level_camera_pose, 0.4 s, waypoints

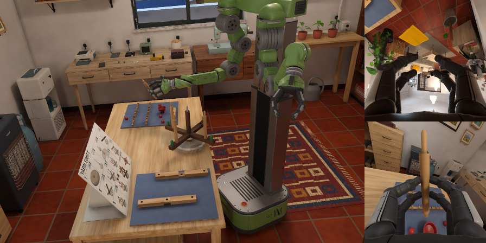R -266 806 1850, -93 27 24, 12 -38 92, 12, tips 18 -14 145, 18 14 146, -18 14 146, -18 -14 145. L 341 576 1012, -30 70 -65, 91 0 -42, 37, tips 19 27 146, 18 -26 146, -18 -26 146, -18 26 147. Base. Camera 1032, -4 50 87, 100 7 0
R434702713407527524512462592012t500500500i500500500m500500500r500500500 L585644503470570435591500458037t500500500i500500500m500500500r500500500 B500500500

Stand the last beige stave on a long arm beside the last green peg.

R441709687406529484480488597000t500514494i500481492m500481492r500520491 Lt500499500m500501500
